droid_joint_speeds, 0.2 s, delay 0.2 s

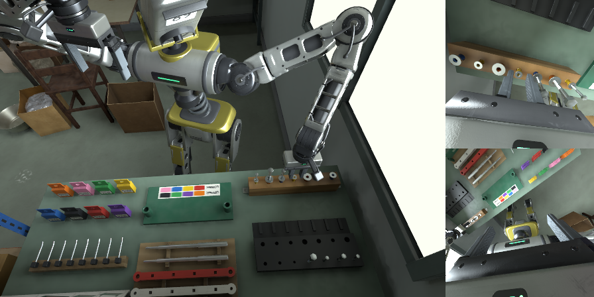R joints 137 20 -77 88 -41 115 -95, 274 -52 544, 0 0 -100, 0 -100 0, 110. L joints 33 126 -80 136 84 -41 38, 152 442 111, 0 0 -100, 38 -93 0, 26. Torso joints 449. Base. Camera 634 390 881, -54 -24 -81, -33 94 -6

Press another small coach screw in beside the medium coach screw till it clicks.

[0.00, 0.01, 0.00, 0.01, 0.01, 0.00, 0.00, 0.00, -0.02, -0.43, 0.44, -0.57, 0.27, -0.41, -0.18, 0.76, 0.000, 0.000, 0.000, 0.00]
